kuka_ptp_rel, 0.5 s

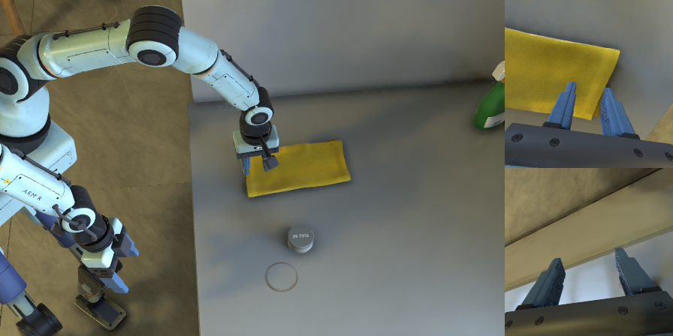R joints -46 37 -18 118 -41 17 37, 311 44 760, 23 13 -97, -50 87 0, 70. L joints 13 42 -33 93 21 31 88, 305 457 652, 0 0 -100, -62 -78 0, 36. Torso joints 255. Camera 934 -295 2090, -36 43 -83, 77 64 -1

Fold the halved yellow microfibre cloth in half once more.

L: PTP_REL {A1 1.29, A2 1.39, A3 1.16, A4 -0.57, A5 0.82, A6 -1.15, A7 -0.84}
L: GRIP(30.4)
